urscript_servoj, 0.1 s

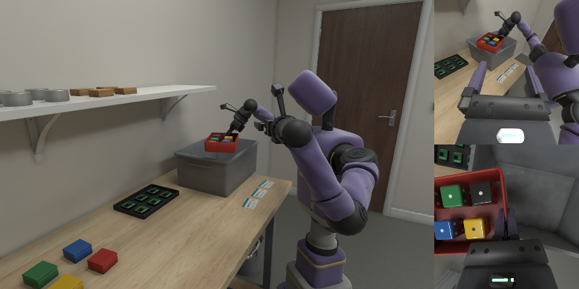R joints 109 107 -69 124 -98 93 39, 271 -402 259, 55 -26 -79, -43 -90 -1, 4. L joints 72 42 -17 102 -42 78 -24, 296 82 412, -16 -98 -7, -99 16 4, 68. Torso joints 402. Camera 638 738 561, -26 -92 -28, -96 27 -1
servoj([1.8944, 1.8728, -1.1999, 2.1701, -1.7157, 1.6210, 0.6774]) # right
rq_move(242) # right
servoj([1.2571, 0.7384, -0.2882, 1.7718, -0.7357, 1.3542, -0.4195]) # left
rq_move(0) # left
set_torso([0.402])

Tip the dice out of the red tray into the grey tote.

servoj([1.9079, 1.9917, -1.1845, 2.0526, -1.6956, 1.5992, 0.4895]) # right
rq_move(255) # right
servoj([1.2602, 0.7381, -0.2890, 1.7702, -0.7360, 1.3546, -0.4182]) # left
